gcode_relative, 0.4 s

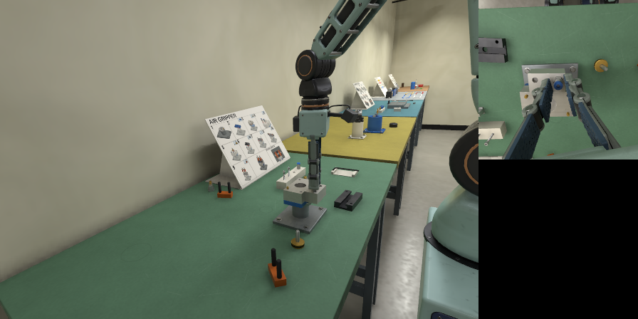R 343 -119 137, 0 0 -100, -23 97 0, 22. Base. Camera 115 488 400, 58 -76 -30, -80 -59 -8

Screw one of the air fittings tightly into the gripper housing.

G91 G1 X-1.1 Y0.5 Z-0.3 A0.0 B0.0 C35.7 S22.3
